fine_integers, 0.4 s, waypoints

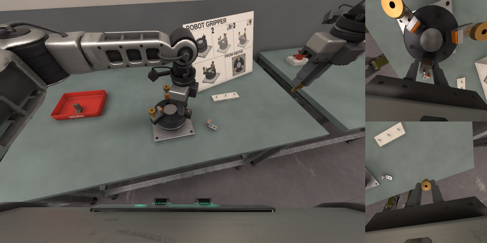R 422 -360 1073, 0 0 -100, 6 -100 0, 24. L 409 -1 966, 0 0 -100, 95 -30 0, 34. Base. Head 0 55. Camera 112 0 1305, 57 0 -82, 0 -100 0
42180,-36039,107258,-31384,-895,-6,2366,40904,-64,96605,25331,18529,10,3353,0,0,0,7,9614

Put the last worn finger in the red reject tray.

42189,-35992,107250,-31385,-898,-7,1783,40896,-3,96425,25336,18519,30,3353,-5,-1,1,-1,9522
